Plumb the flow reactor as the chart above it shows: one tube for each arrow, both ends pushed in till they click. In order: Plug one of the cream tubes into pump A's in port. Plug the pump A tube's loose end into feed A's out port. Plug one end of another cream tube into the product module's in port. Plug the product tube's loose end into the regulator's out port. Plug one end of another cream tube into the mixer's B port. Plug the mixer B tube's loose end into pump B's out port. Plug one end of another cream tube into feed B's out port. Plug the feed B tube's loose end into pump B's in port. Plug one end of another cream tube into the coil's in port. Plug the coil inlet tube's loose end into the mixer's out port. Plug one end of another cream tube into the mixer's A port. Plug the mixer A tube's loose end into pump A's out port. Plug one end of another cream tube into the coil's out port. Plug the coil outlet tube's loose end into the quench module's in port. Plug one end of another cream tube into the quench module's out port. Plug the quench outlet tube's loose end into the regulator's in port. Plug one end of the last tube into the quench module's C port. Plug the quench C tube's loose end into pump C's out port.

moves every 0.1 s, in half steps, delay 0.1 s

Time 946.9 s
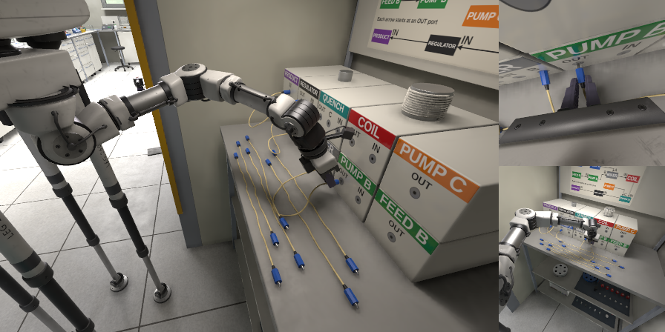C534 R557602377549587511522500403014e458546428

R501500502
R510500503
R517500505
R519500505
R522502505
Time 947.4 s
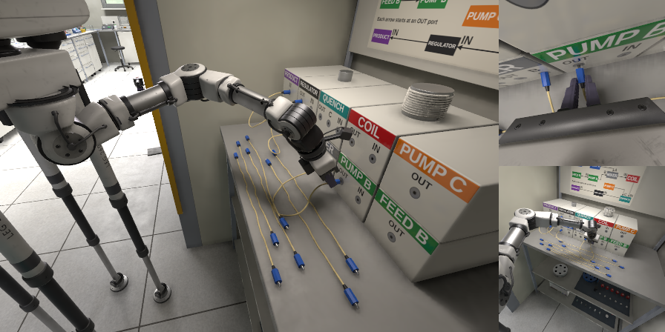C534 R558602377552584512522501403014e458546428

R525502506
R519502505
hold
hold
hold
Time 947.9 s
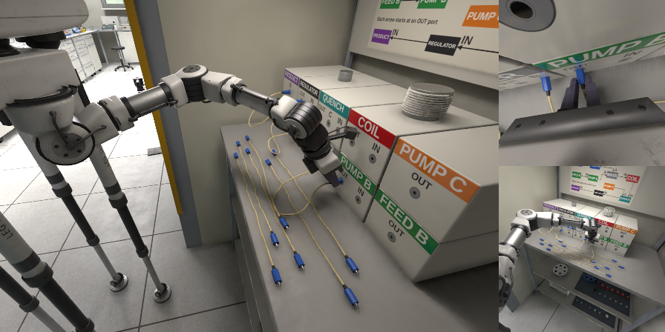C534 R560602378551585512522501403014e460547427

R510502503
R504502502501498494515
R501502502499498496512
R501502502500500497500
hold
hold
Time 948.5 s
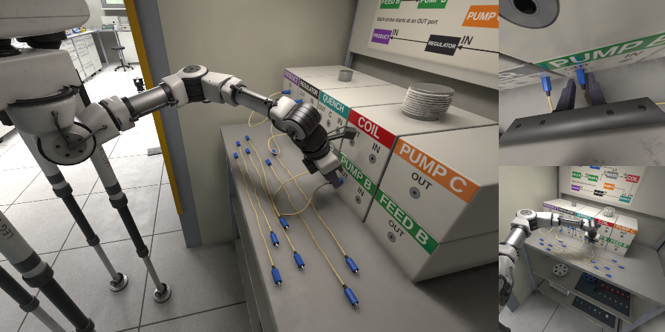C534 R560602378552584513523500403029e459547427

R500500500
hold
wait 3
R492482496e494484502
R481464489500502500503e490472503
R468452469500514500500e485468507
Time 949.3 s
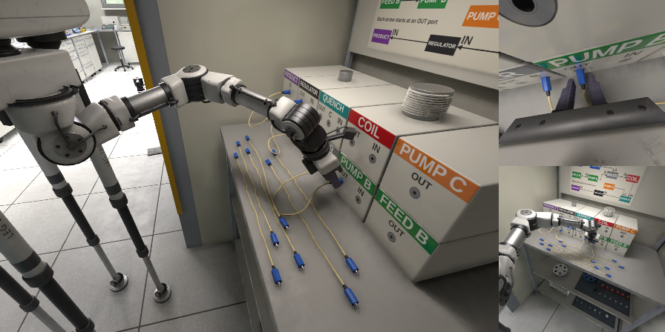C534 R560601378553584513523500403026e459546427

R460454453500528500500
R465464443500542500496
R476480440501550502500
R486490437500554503500e501514504
R492494435498556501505e506514498
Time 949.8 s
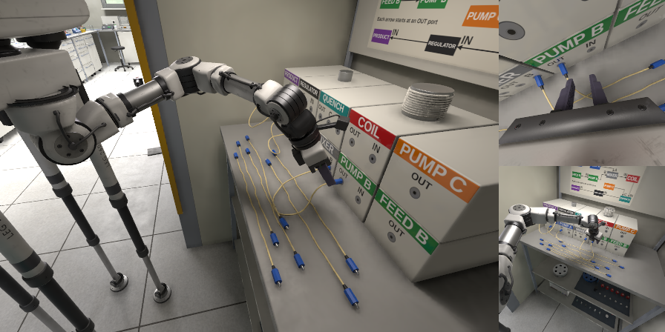C534 R551591364554584495489501401029e455542430

R496498434500556500500
R501500433500556500500
R506502434500556500500
R506504434500554500500
R506504434500554500500e534528463
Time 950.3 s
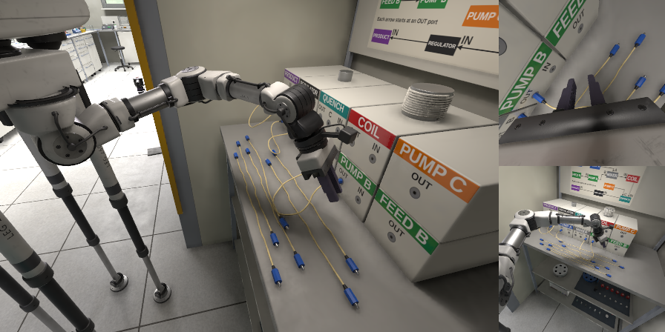C534 R551591348545585472446501416024e459548427

R507504435500556500500e538526455
R507506435500556500500e540528448
R507512435500556500500e538532445
R508524440500554500500e540534435
R508536445500550500500e536534436
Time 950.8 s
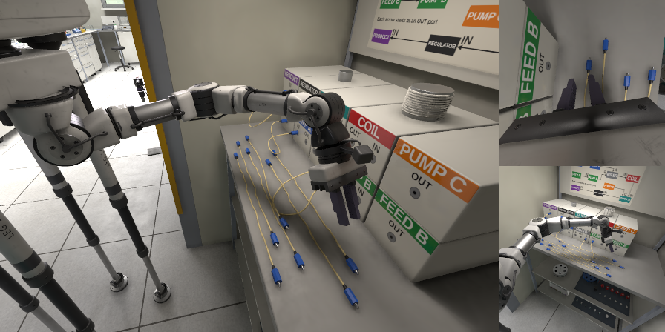C534 R553593329522585452409500458024e471558411

R505552458500532500500e525536454
R505560471e510528477
R503556488
R502534496
R500518500
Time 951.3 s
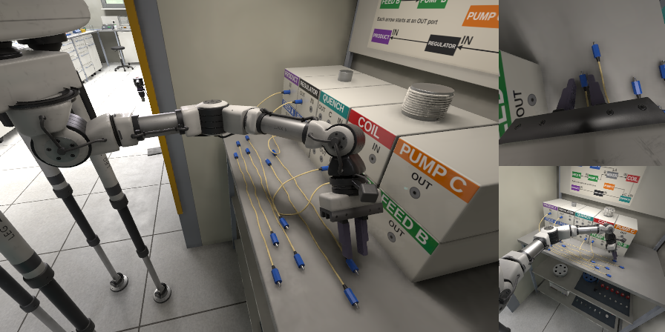C534 R554605321512585449403500476024e475565405

R500508500500500500500
hold
hold
R498508501500500500495
R498518501
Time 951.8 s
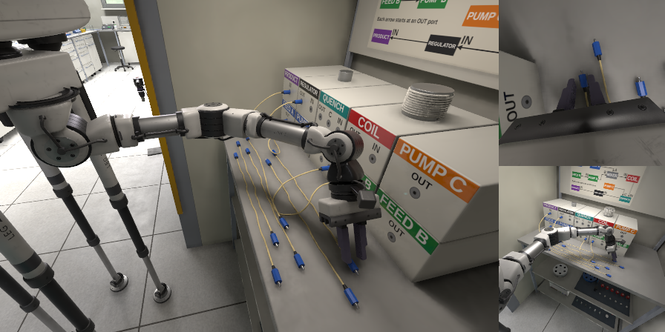C534 R554608320512585449403500476024e475566405

R498520501
R500516500499500498505
hold
R500504500500500500481
hold
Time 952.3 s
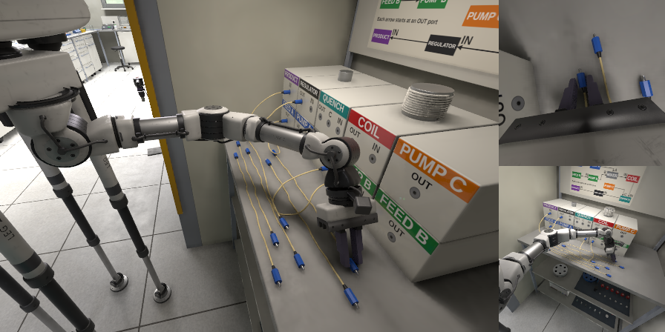C534 R554612321513585448403500476019e474569405

hold
hold
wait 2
R500486497
R501470492
R504450476e509466480
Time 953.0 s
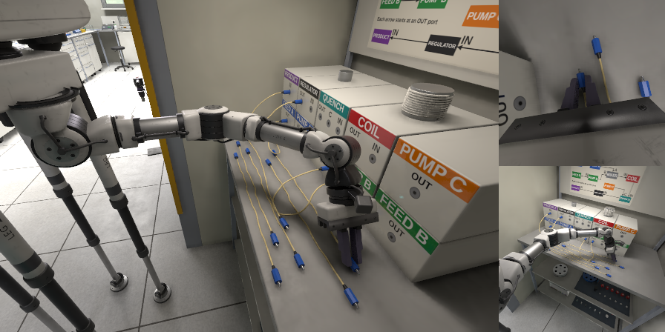C534 R554610320513585448403500476013e474568405

R510438458
R516438431500498500500
R518452417500492500500
R510468448500472500500
R500480500500452497500e491468530
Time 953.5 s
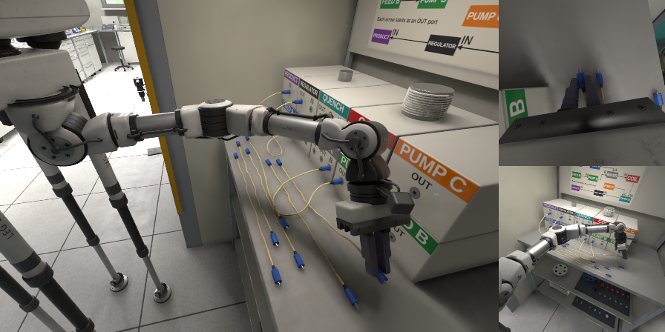C534 R557596305515585449404500472013e479560392

R496488531499442498500e481462556
R493494533499440498500
R495498529500440500500
R498498530500442500500
R499498531500442500500e489460509
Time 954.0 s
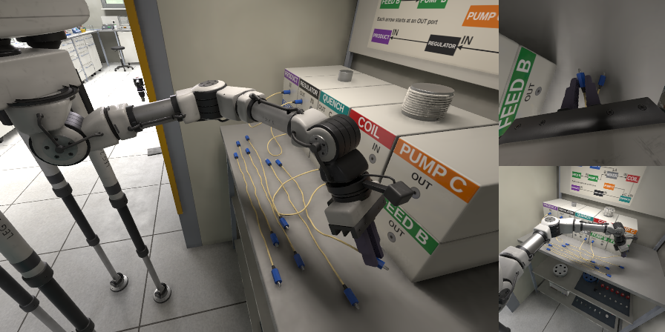C534 R556594312540584464432501427013e475551402

R498500532500440500500e490458503
R499504531500440500500e493466495
R504508530500440500500e501474482
R507512528500442500500e504480473
R510510525499442498500e510486464
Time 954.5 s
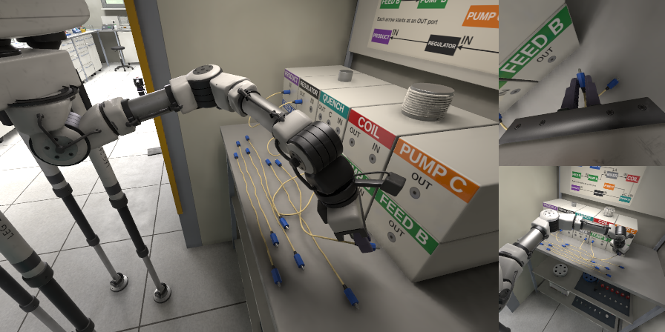C534 R557595320553584490480501402013e473542401

R513514523499440498500e512494457
R519518521500444500500e514502453
R534522524500464500500e512514467
R548526525e511524481
R545520521e507520489
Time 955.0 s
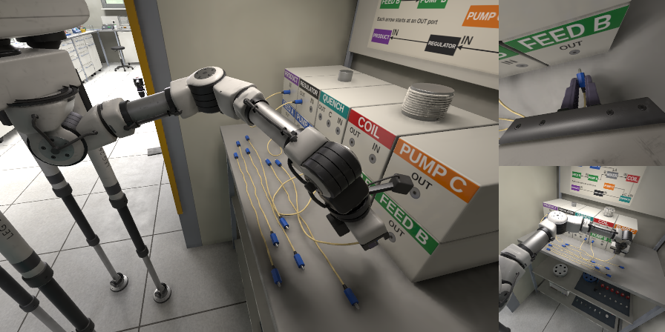C534 R564600327553584513523500403013e477543390

R532510511
R515502503
hold
hold
R508500501
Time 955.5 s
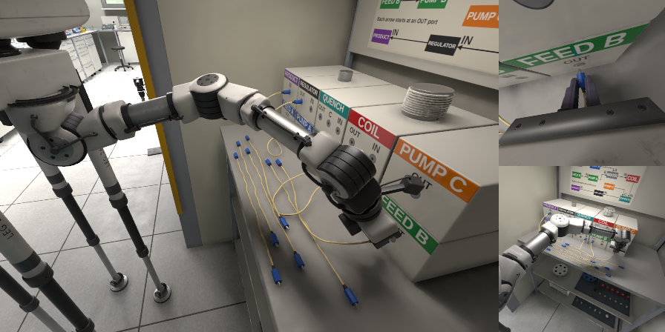C534 R569602329553584512522500403013e478545389

R518500501
R521502501
R519502505
R522502505499500498500
R525502506
